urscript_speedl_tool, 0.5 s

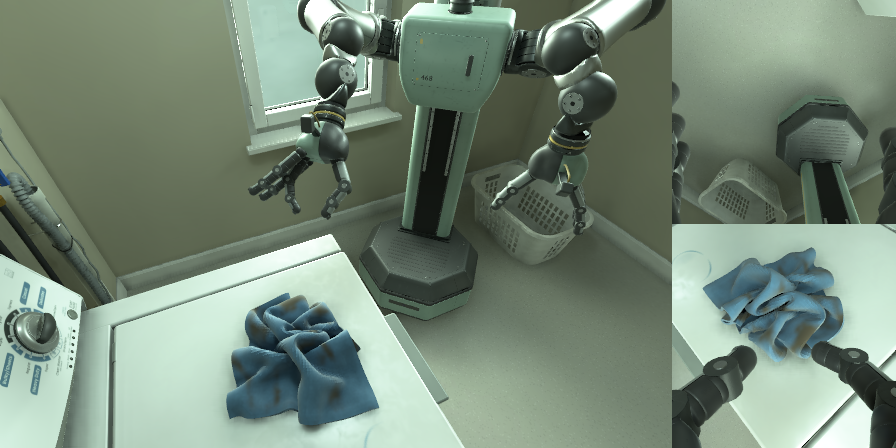R -53 416 505, -20 64 -74, -96 1 27, 36, tips 0 -28 145, 23 102 130, 0 26 147, -23 102 130. L 385 493 569, 0 100 0, -93 0 37, 126, tips 0 76 145, 23 -74 147, 0 -74 147, -23 -74 147. Camera 1537, -2 67 74, 100 3 0

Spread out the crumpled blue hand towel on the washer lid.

speedl(in_tool([-0.068, 0.000, 0.056, 0.00, 0.00, 0.00]), a=5) # right
rq_move(181) # right
set_thumb([0.000, 0.000, 0.000]) # right
set_index([0.000, 0.000, 0.000]) # right
set_middle([0.000, 0.000, 0.000]) # right
set_ring([0.000, 0.000, 0.000]) # right
speedl(in_tool([0.001, 0.001, 0.087, 0.00, 0.00, 0.00]), a=5) # left
rq_move(0) # left
set_thumb([0.000, 0.000, 0.000]) # left
set_index([0.000, 0.000, 0.000]) # left
set_middle([0.000, 0.000, 0.000]) # left
set_ring([0.000, 0.000, 0.000]) # left
